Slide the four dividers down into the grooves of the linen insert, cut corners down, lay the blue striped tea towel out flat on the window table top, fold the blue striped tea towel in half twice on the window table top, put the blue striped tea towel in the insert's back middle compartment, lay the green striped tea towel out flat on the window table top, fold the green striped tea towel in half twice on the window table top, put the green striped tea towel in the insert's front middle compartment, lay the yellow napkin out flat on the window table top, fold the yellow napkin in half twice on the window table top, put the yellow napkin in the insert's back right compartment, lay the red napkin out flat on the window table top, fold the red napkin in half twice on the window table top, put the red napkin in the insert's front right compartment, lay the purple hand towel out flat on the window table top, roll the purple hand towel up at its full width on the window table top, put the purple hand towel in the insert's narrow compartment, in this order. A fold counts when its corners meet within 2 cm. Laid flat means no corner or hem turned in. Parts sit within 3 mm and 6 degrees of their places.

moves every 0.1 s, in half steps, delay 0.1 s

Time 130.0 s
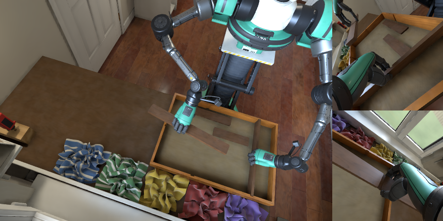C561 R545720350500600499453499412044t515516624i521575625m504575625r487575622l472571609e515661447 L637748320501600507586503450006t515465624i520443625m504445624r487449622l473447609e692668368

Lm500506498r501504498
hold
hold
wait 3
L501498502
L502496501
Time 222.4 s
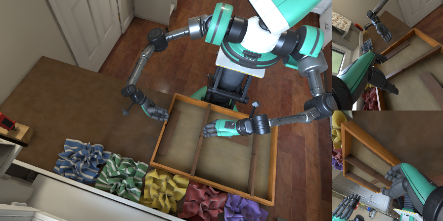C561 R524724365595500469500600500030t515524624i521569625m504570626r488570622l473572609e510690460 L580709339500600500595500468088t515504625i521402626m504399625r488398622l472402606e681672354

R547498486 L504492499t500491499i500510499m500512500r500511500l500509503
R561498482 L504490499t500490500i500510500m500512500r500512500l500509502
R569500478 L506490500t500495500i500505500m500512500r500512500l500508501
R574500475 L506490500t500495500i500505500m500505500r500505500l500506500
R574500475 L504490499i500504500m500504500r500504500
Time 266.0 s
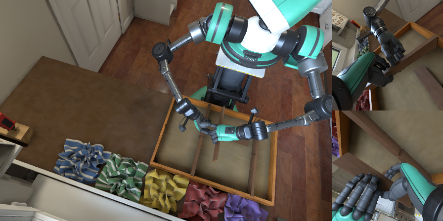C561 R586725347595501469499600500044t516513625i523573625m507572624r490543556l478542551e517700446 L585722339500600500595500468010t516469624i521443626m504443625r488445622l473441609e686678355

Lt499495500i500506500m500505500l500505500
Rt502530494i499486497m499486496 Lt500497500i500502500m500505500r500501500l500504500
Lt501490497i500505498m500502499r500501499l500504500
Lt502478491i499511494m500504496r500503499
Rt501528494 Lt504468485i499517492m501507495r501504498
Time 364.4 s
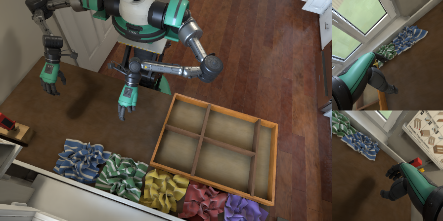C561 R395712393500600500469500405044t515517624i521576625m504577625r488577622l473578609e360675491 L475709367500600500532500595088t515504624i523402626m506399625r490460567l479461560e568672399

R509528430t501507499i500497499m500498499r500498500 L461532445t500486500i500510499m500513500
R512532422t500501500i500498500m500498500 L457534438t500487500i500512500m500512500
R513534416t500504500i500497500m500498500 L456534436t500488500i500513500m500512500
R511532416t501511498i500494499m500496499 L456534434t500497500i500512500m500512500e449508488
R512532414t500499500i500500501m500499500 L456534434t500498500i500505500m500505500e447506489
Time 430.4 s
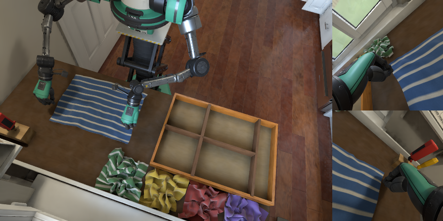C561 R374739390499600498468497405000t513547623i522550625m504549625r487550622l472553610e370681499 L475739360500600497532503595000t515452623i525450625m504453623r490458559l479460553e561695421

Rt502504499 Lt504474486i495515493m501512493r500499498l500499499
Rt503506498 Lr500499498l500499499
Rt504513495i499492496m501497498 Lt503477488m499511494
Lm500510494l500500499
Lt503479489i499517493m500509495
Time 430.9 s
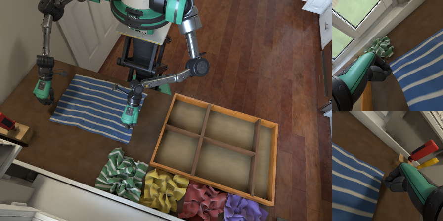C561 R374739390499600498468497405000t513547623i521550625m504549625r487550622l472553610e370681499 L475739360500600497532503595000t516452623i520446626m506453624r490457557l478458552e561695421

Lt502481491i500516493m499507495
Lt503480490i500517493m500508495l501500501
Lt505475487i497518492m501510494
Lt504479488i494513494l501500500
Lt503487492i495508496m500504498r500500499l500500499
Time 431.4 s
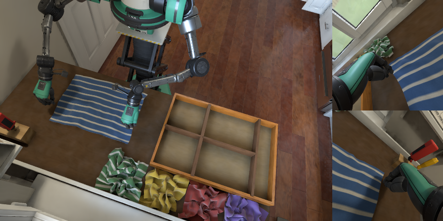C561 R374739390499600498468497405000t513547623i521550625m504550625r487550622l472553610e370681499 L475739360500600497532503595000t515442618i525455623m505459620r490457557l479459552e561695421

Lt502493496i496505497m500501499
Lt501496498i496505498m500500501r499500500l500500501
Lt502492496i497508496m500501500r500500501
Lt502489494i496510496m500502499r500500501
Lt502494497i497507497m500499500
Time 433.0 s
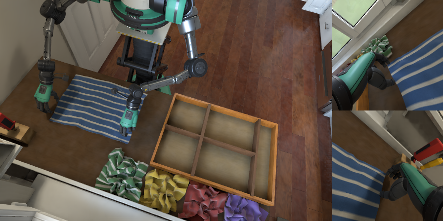C561 R375744387499600498468498405060t515510625i521585626m504585626r488584622l472588610e372684496 L473743357499600498532502595054t515486625i524415626m506417626r490460565l479461559e558696421

R500524494 L497524497m500497500
R501526498i500501500 L498526499t500502500
R500526500 L500524500
R500520500 L502520501e500500500
R500514500 L502514501
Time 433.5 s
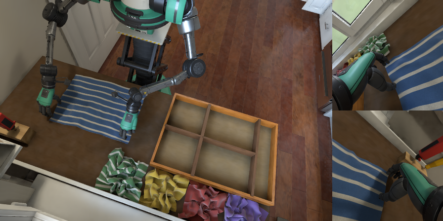C561 R375750386499600498468497405066t515506625i521587625m504587625r488588622l473587610e374687494 L473749357499600498532502595066t515494624i524413625m506413625r490460566l479461560e557698422

L501506498
L500502500
hold
hold
R500506500501500498500 L500504500
R500512500 L500510500
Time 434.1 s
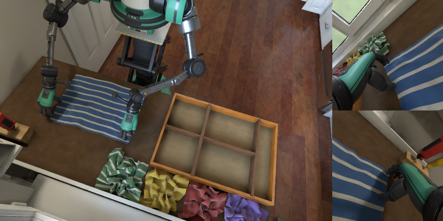C561 R375752386499600498468498405066t515506625i521587625m504587625r488588622l473587610e374687494 L473751357499600498532503595066t515494624i524413625m506413625r490460566l479461560e557698422

R500514500 L500514500
R500514500 L500512500
L499508502
hold
hold
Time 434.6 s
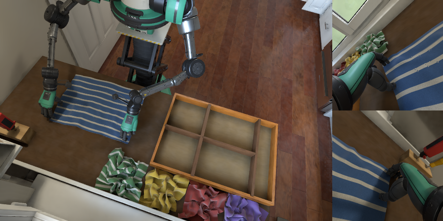C561 R375755386499600498468498405066t515506625i521587625m504587625r488588622l473587610e375688493 L473754357499600498532502595066t515494624i524413625m506413625r490460566l479461560e556698423

hold
R500502500 L500500500
R500504500 L501504498
R500508500 L500506500
R500508500 L500508500
R502508501t500502500i500499500m500499500r500496500l499499499 L500508500
R502510501t500507500i500496500m500498500r500494500l499497499 L500508500
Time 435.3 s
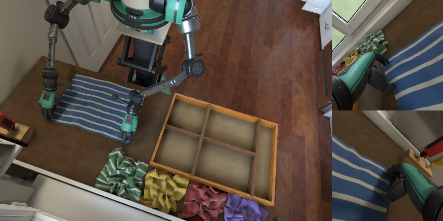C561 R375755386499600498468498405067t515505625i521587625m504587625r488588622l473587610e376689493 L473755357499600498532503595066t515494624i524413625m506413625r490460566l479461560e556699423

Rt501509500i500495500m500497500 L502510501
Rt501508500r500497500l499498499
Rt501506500m500498500r500497500l500498500 Lt501500500
Rm500498500r500497500l500497500
Rt501504500r500497500
Rt501508500i500497500m500497500 Lt501494500i500507500m500506500
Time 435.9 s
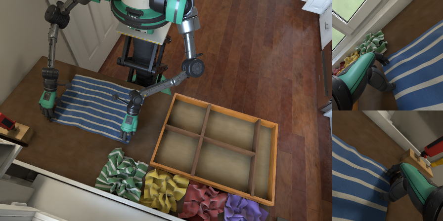C561 R375755386500600498468498405060t514508624i521583625m504583625r488579622l473581609e376689493 L473755357499600498532502595066t514494624i524413625m506412625r490460566l479461560e556699423

R500508500t501511500i500496500m500497500l500499500 Lt501488500i500512500m500511500
Rt501512500i500495500m500497500r500499500 Lt501487500i500513500m500512500
Rt501511499i500495500m500496500r500497500l500497500 Lt501488500i500511500m500512500
R498508499t501510499i500495500m500495500r500496500l500496500 Lt501489500i500504500m500505500
Rt501509499i500495499m500495500r500495500l500495500 Li500503500m500505500
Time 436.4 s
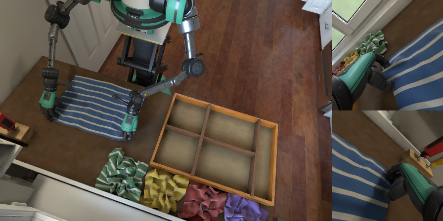C561 R375755386500600498468498405046t515517624i521577626m504579625r488577622l473578609e376689493 L473755357499600498532502595041t514484624i524429625m506427625r490460566l479461560e556699423

Rt501508499i500495499m500495500r500495500l500495500 Lt501498500m500502500
Rt501507499i500495499m500496499r500495500l500496500 Lt501494499i499505500m500505499r500500497l500500498
Rt500506500i500496500m500496500r500496500l500496500 Lt501491498i499506499m500506498
Rt500505500i500497500r500497500 Lt501490499r500500497l500500497
Rt500505500i500497500m500497500r500497500l500497500 Li500504499m500504499r500500497
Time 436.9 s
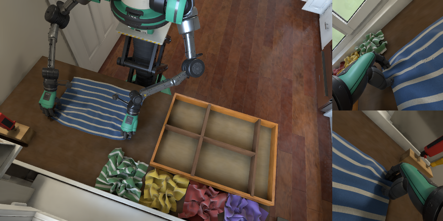C561 R375756386499600498468498405030t515526623i521570625m505572625r488569622l473571609e376689493 L473755357499600498532502595027t515476623i523435625m506434624r490460564l479461558e556699423

Rt500505499i500496500m500496500r500497500l500496500 Lt501495500i500503500m500503500r500500497l501500498
Rt500505499r500497500 Li500503500r500500497l500500498
Ri500497500m500497500r500497500l500497500 Lt500498500m500501501r500500497l500500498
Rt500501500r500497500l500497500 Lt500500501r500499498l500500498
R502506501500500500500t500499501r500497500 Lt500501501i501500501l500499499
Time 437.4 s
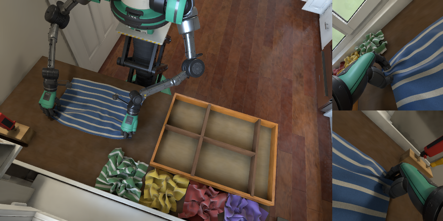C561 R375756386499600497468497405019t515532623i521565625m505567624r488564622l473566609e376689493 L473755357499600498532502595019t515472623i523439624m506437624r490459559l479460554e556699423

Rt500497501l500498500 Lr500499501l500499500
Ri500500501 Lr500500502l500500502
Rr500499500l499498500 Li500501500m500501500r500500503
Rm499499500r500499500 Lr500500503l500501502
Rt500503500i500498499m499497500r500499500l500499500 Lt500496499i499503499m500503499l500500501
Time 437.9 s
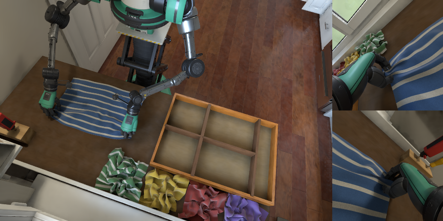C561 R375756386499600497468497405020t515530623i521565625m505566625r488562622l472563609e376689493 L473755357499600498532503595018t515472624i524439625m506438624r490459561l479460555e556699423

R499510502t500506499i500496499m500497500r500499500 Lt501492498i499505499m500505499r499499498l500499499
Rt500506499m500497500r500499500l500499500 Ll501499498
Rt500505499i500497499r500498500l500498500 Lr500500497
Rt500504500i500497500m500498500 L501508498t500497500i500502500m500502500r500499497l500499498
Rr500498500l500498500 Lt500497500i500502500l500500498
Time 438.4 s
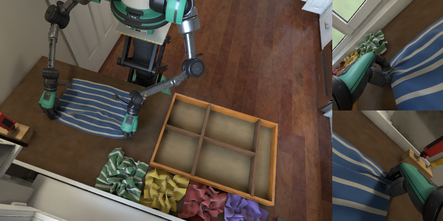C561 R375756386499600497468497405010t515536622i521561624m504562624r488560622l473561609e376689493 L473755357498600497532503595008t516466622i523444624m506443623r490458560l479459554e556699423

R501510502t500502500i500498500m500498500 L502510501t500496500i500502500m500502500r500499497l500500498
Rt500503499i500497499m500498500r500497500l500498500 Lt500496499i500502499m500503499l500499498
Rm500498500l500498500 Lt500495499i500503500
hold
Rl500499500 L502508499i500502500m500502500
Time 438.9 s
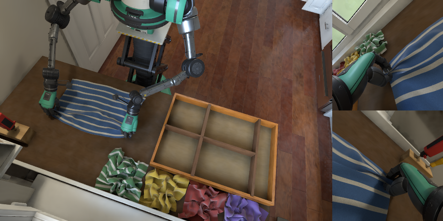C561 R375756386499600497468497405003t515540622i521557624m504559624r488556622l473558609e376689493 L473755357498600497532503595003t515464623i523447624m506445623r490457556l478458551e556699423

Ri500499500 Lt501495499i500502499
Lm500502500
Ri500499500m500499500 Lm500502500
Rt501503499i500498500r500499500l500499500 Lt501494498i499503499m500503499
Rt502512495i500493498m500497499 Lt502484495i498508498m499508497r500500501l500501501
Rt503522490i500488496m500494498 Lt503474489i497513495m499512494
Rt503522490i499488495m500494498 Lt503473488i497514495m499512494
Rt503522490i499487495m501494498r500499500l500499500 L502508501t504473487i497514494m499513493r500500499l500500499
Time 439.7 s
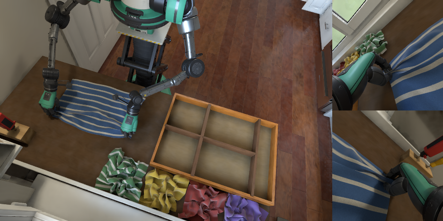C561 R375756386499600497468496405000t516541621i521556624m504557623r488555622l473557609e376689493 L473755357498600497532503595000t515463623i523448624m507447624r490457557l478459552e556699423

Rt503522489i499486495m501494498l500498500 Lt504472487i497515494
Rt503523489m501493498r500498500 Lm497514494
Lt504471487i499516493
Ri499485494m500493497r500498500l500499500 Lm499514493
Rt503524488i499484494m500493497l500498500 Lm503511494
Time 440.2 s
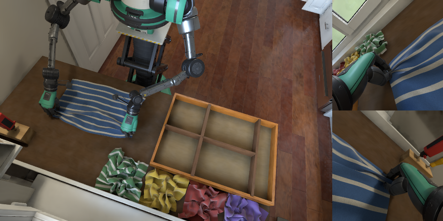C561 R375756386499600497468496405000t516542622i520556624m505555624r488553622l473555609e376689493 L472755357498600497532503595000t515463623i521448625m502450624r490457556l478459551e556699423

Lt503470486
Rm500493497r500499500 Li496516493m499513492
Rt504525488m500493497 Lt502469486
Ri501484493 Lm497513493
Rm500493497 Li499518492
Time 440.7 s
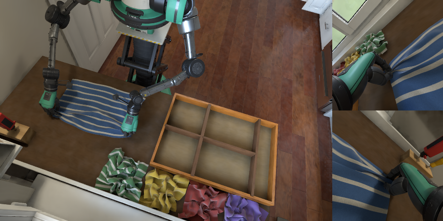C561 R375756386499600496468496405000t515541622i519556625m504555624r488551622l473553609e376689493 L473755357498600497532503595000t517463623i520447626m508451624r490457556l478459551e556699423

Rt504526488i500483493r500499500l500499500
hold
Rt503526487m501492496
Lm498513492
R501508502 L500508500
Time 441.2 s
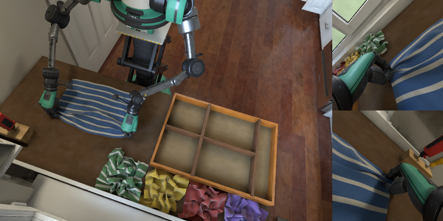C561 R375756386499600497468496405000t516542623i521556625m504555625r488550622l473552609e376689493 L473755357498600497532503595000t518463624i523448626m506451624r490457556l478459551e556699423

R501498502 L501498502t501469485i496518492m498513492
R502486507 L503488505
R503470511 L504472509t501468485l501499500
R503458518m500492497 L504460516
R504456522 L507458521m498513492
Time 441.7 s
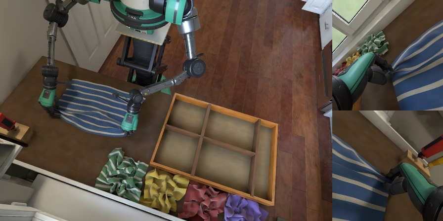C561 R375752387499600497468497405000t516542622i521557625m504554624r488550622l473552609e374688495 L473751358499600498532503595000t519463624i526449626m506451624r490457556l478458551e557698423

R503456526t503526487 L509460521
R503458526i499482493r500499500 L508460523
R504462524m501492496l500499500 L506462523
R503472518 L505472520
R503482511t503527487 L502482513
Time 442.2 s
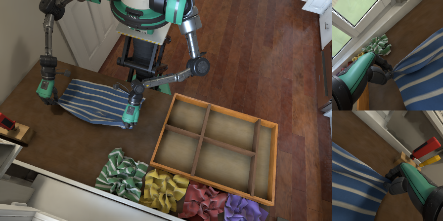C561 R376740394499600497468497405000t516542623i522556626m504554625r488549622l473552609e369681502 L475740364499600497532503595000t519463624i526449626m507451624r490457556l478458551e562697424

R500492506i497482492 L503492505
Rm501491496
Ri498481492r500499500
Rl499499500
Rt504527486i503480492
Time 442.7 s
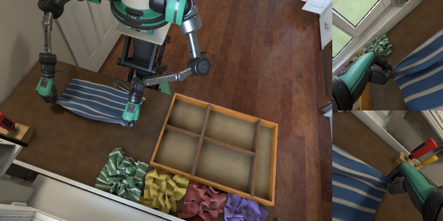C561 R376739395499600497468497405000t515542623i516557625m504553625r488549622l473551609e369680503 L475739365499600498532503595000t519463624i526449626m507451624r490457556l478458551e563696424

Rl500499500
hold
Rm500492496
hold
hold
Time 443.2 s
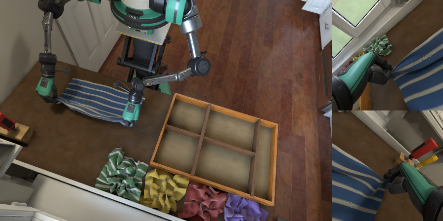C561 R376739395499600498468497405000t517544622i526554625m504553625r488549622l473550609e369680503 L475739365499600498532503595000t519463624i526449626m507451624r490457556l478458551e563696424

Rr500499500
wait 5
R502496509 L502496509
R503492518498500501500 L503494518498500501500
R505490526495500503500 L506492524496500501500
R507488535493500502500 L508490531494500500500
R509484542491500502500 L508488538491500502500
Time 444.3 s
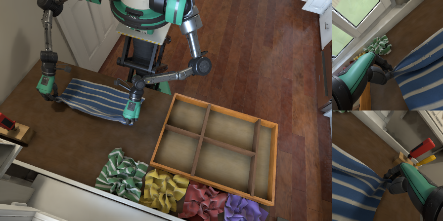C561 R377738397498600496468496405000t516544622i526554625m504553625r488548622l473550609e368678506 L476739368498600496532504595000t519463624i526449626m507451624r490457556l478458551e565697425

R511482549491500502500 L509490542491500502500e527498514
R511484551491498504500 L510492546491500502500
R510490553493498504500 L510494546493500502500
R509496550493500502500 L510500546493500504500
R511506551493500502500 L512508545491500502500
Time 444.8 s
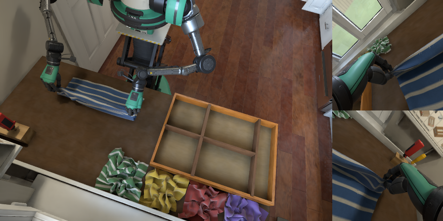C561 R379734411495599487469486406000t516544622i526554625m504553625r488548622l473550609e364663519 L479736379496599488532513594000t519463624i526448626m507451624r490457556l478458551e572697430

R511516551493500502500 L512514545493500502500
R512524551494500500500 L511518541493500502500
R512528547496500501500 L510522538
R513530543496500501500 L511524536496500501500
R511530541 L509524536
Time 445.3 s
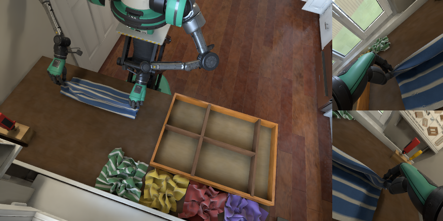C561 R382739423494598481470480407000t516544622i526554625m504553625r488548622l473550609e362652522 L481740390494598482531519593000t519463624i526448626m507451624r490457556l478458551e577698437

R511530541 L509526536498500501500
R509530540500500500500 L507528535e510500515
R508530538 L507530533
R505528533 L507526527
R505526526 L506522523
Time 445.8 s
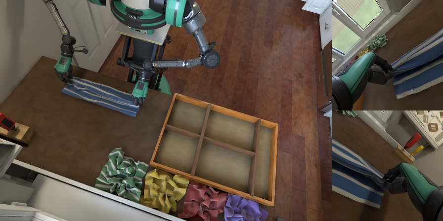C561 R385746432494598480469479407000t516544622i526554625m504553625r488548622l473550609e362650523 L483746398493598480531521593000t519463624i526448626m507451624r490457556l478458551e579698441

R505518518 L503516518
R505512512 L503510511
R502506507 L503506505
L501502502
hold
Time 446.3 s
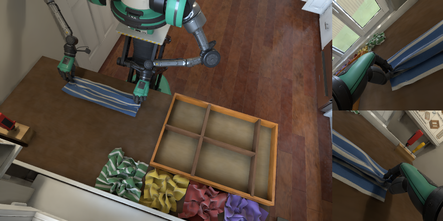C561 R386751437494598480469479407000t516544622i526554625m504553625r488548622l473550609e363651523 L484750402494598481531521593000t519463624i526448626m507451624r490457556l478458551e580699443

hold
hold
R498494493 L497494495
R497486489 L496488491
R495478482 L494480484501500498500
R494472477502500501500 L493474481
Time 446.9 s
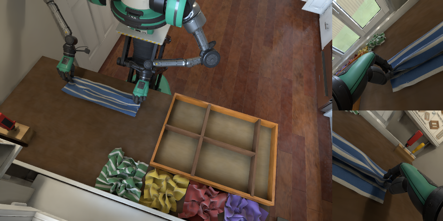C561 R385749435494598480469479407000t516544622i526554625m504553625r488548622l473550609e363651523 L484749401494598481531520593000t519463624i526448626m507451624r490457556l478458551e580699443

R491468473 L491470474502500499500
R488464470502500499500 L487468471
R487464465502500499500 L486468467504500499500
R487464459502500499500 L486472467
R487468457502500499500 L488474463
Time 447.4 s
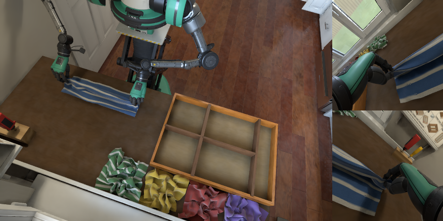C561 R383741427494598482469482407000t516544622i526554625m504553625r488548622l473550609e362648522 L481741394495598483531518593000t519463624i526448626m507451624r490457556l478458551e577699439

R485470458504500499500 L486476463502500499500e481496472
R485470458 L484478462
R484474460 L483482464
R487494471 L487496473
R491516487 L492510485
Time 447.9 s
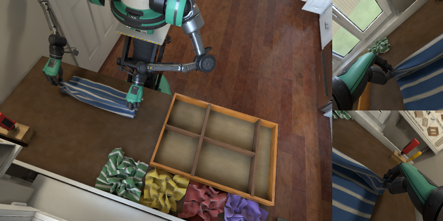C561 R379734417495599485469484406000t516544622i526554625m504553625r488548622l473550609e362654521 L477736384496599485531516594000t519463624i526448626m507451624r490457556l478458551e572699432

R497534503496500501500 L498526501498500501500
R502544515 L502534515495500503500
R504546522495500503500 L504538522495500503500
R504544522495500503500 L504538522495500503500
R505540520496500501500 L503534519496500501500
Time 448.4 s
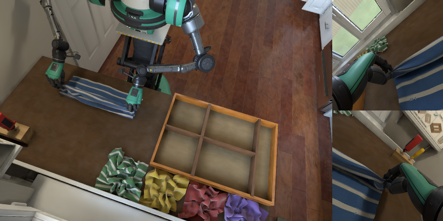C561 R379743419494598482469481407000t516544622i526554625m504553625r488548622l473550609e364661522 L477744386494598482531519593000t519463624i526448626m507451624r490457556l478458551e571700435

R504534516496500501500 L504528516496500501500
R503524511 L503520511
R502518509 L504516507
R501508504
hold
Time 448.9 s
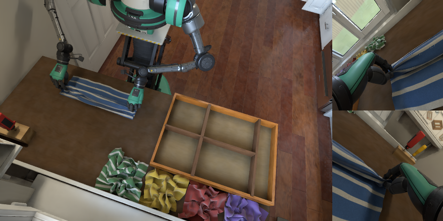C561 R379751422493598480470478407000t516544622i526554625m504553625r488548622l473550609e365665524 L477750389494598480531521593000t519463624i526448626m507451624r490457556l478458551e573702439

L500500500
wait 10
R499494496 L497494495
R496486491 L497486489
R494476486 L495478482e497492482
R493472481 L494476477
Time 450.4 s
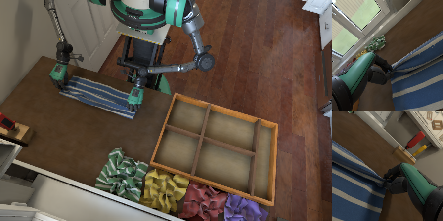C561 R379749421493598480470479407000t516544622i526554625m504553625r488548622l473550609e365665524 L477749388494598480531521593000t519463624i526448626m507451624r490457556l478458551e572702438

R491472479 L493478475
R490478476 L493484475
R492498483 L493498481
R498518493e504518495 L496514491
R503530505 L499524502
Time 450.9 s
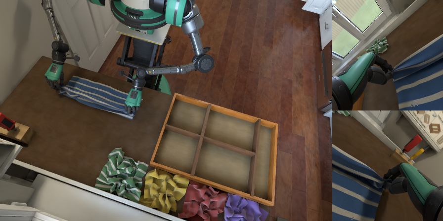C561 R377745416493598480470479407000t516544622i526554625m504553625r488548622l473550609e365665522 L475745382494598480531521593000t519463624i526448626m507451624r490457556l478458551e570701434

R503530511 L504524509
R502526513 L506520510
R501518511 L504514507498500499500
L503508505
hold
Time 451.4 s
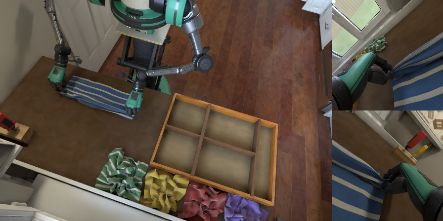C561 R377751418493598480470478407000t516544622i526554625m504553625r488548622l473550609e366668523 L476750384494598479531521593000t519463624i526448626m507451624r490457556l478458551e570702436

R500500500
hold
R502500501t503525487i493484493r500501500
R503500505t501512494i494492496m500501499r499509502l497508502 L501500502t498481492i496506497m499502497r500500502l500501501
R504500509t500486502i498512500m500515501r499524502l496520503 L502500507502500501500t496508500i498486501m500481501r500501504l500501503
R504500514t500467503i500524500m501527501r499533501l500532500 L504500514t496527501i499470500m500469501r500501506l501502507
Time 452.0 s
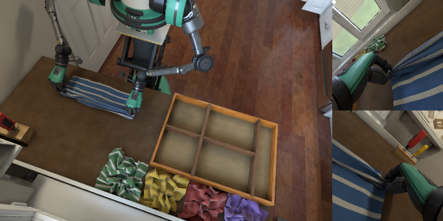C561 R378752419493598480470478407000t515545622i521556626m503553624r488550622l472552610e366668523 L476750384494598479531522593000t519463624i526448626m507450624r490457557l478458551e570702436

R508500517502500499500t500462503i499523500m501524501r501523499l502525498 L505498518502500499500t497532501m499473501r500501504l500502504
R511500520t500477500i499518499m500515499r501510498l502514498 L509498521502500499500t499522500i499482499m499482500l500501502
R510498522504500499500t500492499i500508499m500507499r501506498l501506499 L510500524504500499500t500507499i499493499r500500502l500500502
R510498524m500504500l501503499 L509502526504500499500m500497500
R509498526504500499500 L509502527r500500502
